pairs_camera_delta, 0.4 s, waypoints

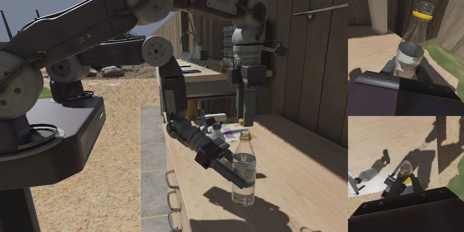R 188 9 639, 5 96 29, 14 28 -95, 30. L 204 175 683, 72 53 -46, -64 25 -72, 59. Camera 452, -5 -96 -29

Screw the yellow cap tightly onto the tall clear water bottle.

R: position x=+3 y=+14 z=+2 rotation rx=-0.1 ry=+0.0 rz=+0.0 grip=-30 | L: position x=+0 y=+0 z=+0 rotation rx=+0.0 ry=-0.1 rz=+0.1 grip=-10
